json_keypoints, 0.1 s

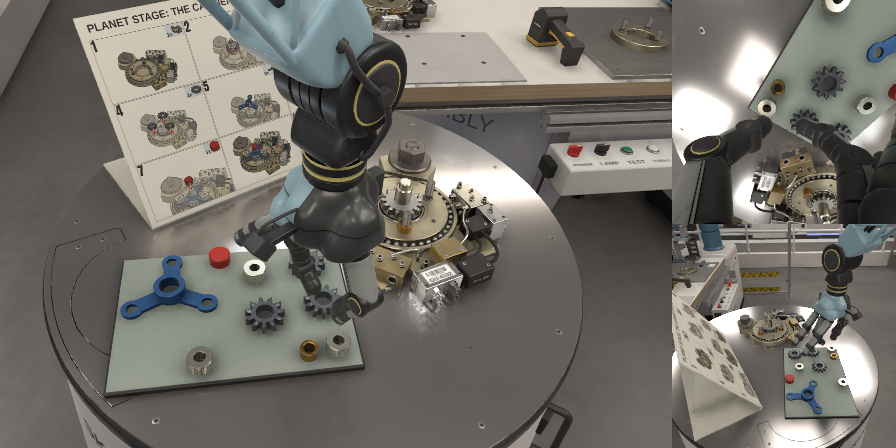R 564 319 91, 2 1 -100, -59 81 0, 27, tips 0 -26 176, 30 124 157, 0 24 178, -30 122 159. Base. Camera 508 -99 584, 10 73 -67, 99 -8 7
{"arm": {"points": [561.9, 317.8, 210.8, 578.0, 300.0, 90.9, 550.1, 338.2, 90.8], "thumb": [0.0, -26.3, 175.9], "index": [30.3, 124.3, 157.2], "middle": [0.0, 24.3, 177.8], "ring": [-30.3, 122.4, 159.1]}, "base": [0.0, 0.0, 0.000]}

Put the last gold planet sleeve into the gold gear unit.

{"arm": {"points": [545.3, 293.2, 187.6, 558.8, 273.3, 67.6, 534.0, 314.5, 67.6], "thumb": [0.0, -26.8, 176.0], "index": [30.3, 124.4, 157.3], "middle": [0.0, 24.1, 177.9], "ring": [-30.3, 124.5, 157.0]}}
